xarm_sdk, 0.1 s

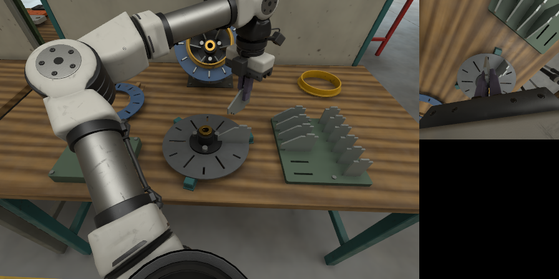R 683 -234 166, 0 0 -100, -87 -49 0, 5. Base. Camera 247 -21 501, 66 -18 -73, -26 -97 0
arm.set_servo_cartesian([683.1, -234.3, 166.3, 179.8, 0.2, -60.8])
arm.set_gripper_position(37)
base.move(0.0, 0.0, 0.0)

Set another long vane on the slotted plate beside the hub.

arm.set_servo_cartesian([713.2, -206.0, 162.6, 180.0, -0.1, -52.0])
arm.set_gripper_position(0)
